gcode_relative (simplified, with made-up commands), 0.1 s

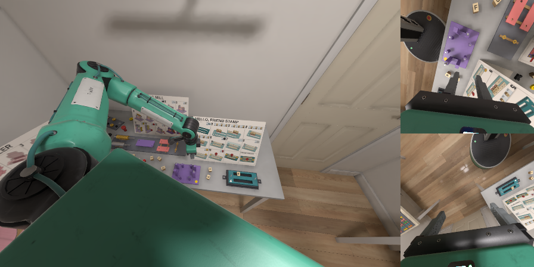R 407 -412 494, 0 0 -100, 0 100 0, 110. L 424 252 184, 0 -1 -100, 85 53 0, 40. Base. Head 29 52. Camera 122 35 824, 54 30 -79, 48 -88 0

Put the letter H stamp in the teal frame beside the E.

T2 G91 G1 X-6.4 Y20.4 Z-0.4 A-0.2 B-0.1 C0.8 S40.0
